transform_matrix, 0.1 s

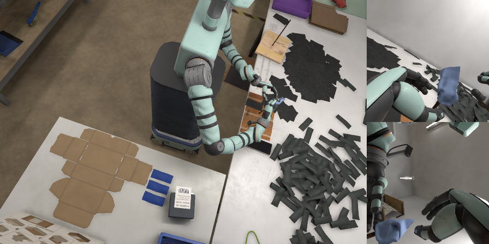R 478 -92 979, 58 81 -12, -30 35 89, 22, tips 13 22 105, 18 57 105, 3 57 105. L 469 -30 919, 51 -81 -28, -84 -54 3, 39, tips 13 -14 104, 18 -65 105, 3 -65 105. Base. Camera 89 -830 1992, -4 42 -91, 95 29 10
right matrix: -0.756 -0.303 0.580 0.478 0.478 0.350 0.806 -0.092 -0.447 0.886 -0.119 0.979; gripper: 0.022; thumb: 0.013 0.022 0.105; index: 0.018 0.057 0.105; middle: 0.003 0.057 0.105
left matrix: 0.180 -0.840 0.511 0.469 -0.223 -0.541 -0.811 -0.030 0.958 0.032 -0.285 0.919; gripper: 0.039; thumb: 0.013 -0.014 0.104; index: 0.018 -0.065 0.105; middle: 0.003 -0.065 0.105
base: 0.000 0.000 0.000

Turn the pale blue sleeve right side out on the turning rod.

right matrix: -0.756 -0.305 0.579 0.476 0.478 0.348 0.807 -0.096 -0.447 0.887 -0.117 0.979; middle: 0.004 0.057 0.105
left matrix: 0.179 -0.840 0.511 0.467 -0.222 -0.541 -0.811 -0.026 0.958 0.032 -0.284 0.936; thumb: 0.013 -0.013 0.104; middle: 0.003 -0.066 0.105
